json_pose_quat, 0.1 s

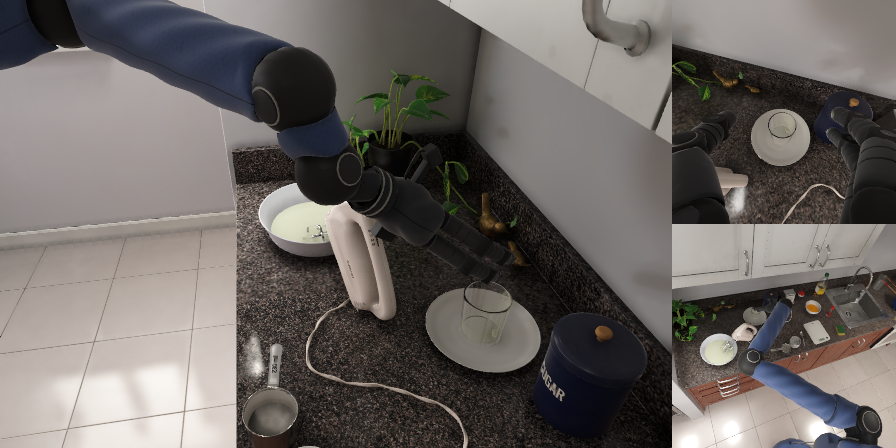R 819 -823 250, 70 -40 -60, -49 -87 0, 125, tips 0 -75 177, 15 72 178, -15 72 178. Camera 252 -1006 677, 66 48 -58, 58 -81 -1
{"arm": {"position": [0.819, -0.823, 0.250], "rotation": [0.115, 0.865, -0.226, 0.433], "gripper": 0.125, "thumb": [0.000, -0.075, 0.177], "index": [0.015, 0.072, 0.178], "middle": [-0.015, 0.072, 0.178]}}

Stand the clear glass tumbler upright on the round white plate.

{"arm": {"position": [0.820, -0.824, 0.252], "rotation": [0.114, 0.865, -0.226, 0.433], "gripper": 0.126}}
